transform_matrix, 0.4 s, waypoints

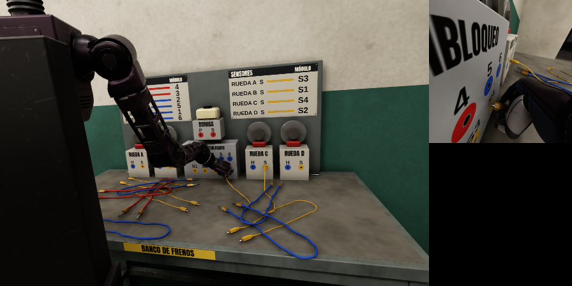R 468 -477 28, 49 -22 -84, -41 -91 0, 0, tips 10 31 89, 15 47 91, 5 38 53, -9 36 47, -19 35 43. Base. Camera -575 -319 423, 97 -11 -22, -13 -99 -7
matrix: 0.773 -0.405 0.488 0.468 -0.341 -0.914 -0.219 -0.477 0.535 0.003 -0.845 0.028; gripper: 0.000; thumb: 0.010 0.031 0.089; index: 0.015 0.047 0.091; middle: 0.005 0.038 0.053; ring: -0.009 0.036 0.047; little: -0.019 0.035 0.043
base: 0.000 0.000 0.000

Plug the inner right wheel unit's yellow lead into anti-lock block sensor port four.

matrix: 0.773 -0.399 0.493 0.478 -0.335 -0.917 -0.217 -0.477 0.539 0.002 -0.843 0.029; thumb: 0.018 0.052 0.075; index: 0.021 0.025 0.075; little: -0.019 0.036 0.043
